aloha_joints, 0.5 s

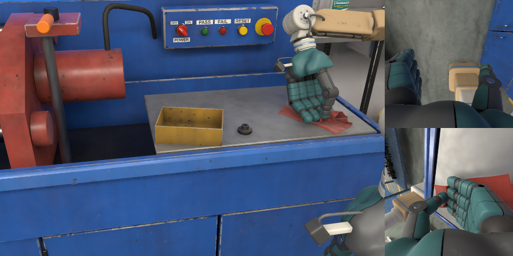R joints 11 42 85 -107 103 -99, 416 -361 33, -13 51 -85, 21 -82 -53, 0, tips 0 -15 179, 43 6 183, 14 6 183, -14 6 183, -43 6 183. L joints 50 12 49 14 -97 96, 660 241 47, 0 0 -100, 0 -100 0, 156, tips 0 97 180, 43 -93 183, 14 -93 183, -14 -93 183, -43 -93 183. Torso joints 561. Camera 968 536 495, -18 -87 -46, -98 20 1
[0.873, 0.209, 0.859, 0.241, -1.695, 1.676, 1.00, 0.000, 0.097, 0.180, 0.043, -0.093, 0.183, 0.014, -0.093, 0.183, -0.014, -0.093, 0.183, -0.043, -0.093, 0.183, 0.194, 0.726, 1.485, -1.870, 1.792, -1.732, 0.00, 0.000, -0.015, 0.179, 0.043, 0.006, 0.183, 0.014, 0.006, 0.183, -0.014, 0.006, 0.183, -0.043, 0.006, 0.183, 0.561]

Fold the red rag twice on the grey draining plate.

[0.874, 0.209, 0.858, 0.240, -1.694, 1.676, 1.00, 0.000, 0.097, 0.180, 0.043, -0.093, 0.183, 0.014, -0.093, 0.183, -0.014, -0.093, 0.183, -0.043, -0.093, 0.183, 0.190, 0.723, 1.510, -1.867, 1.797, -1.710, 0.19, 0.000, -0.031, 0.180, 0.043, 0.026, 0.183, 0.014, 0.026, 0.183, -0.014, 0.026, 0.183, -0.043, 0.026, 0.183, 0.561]
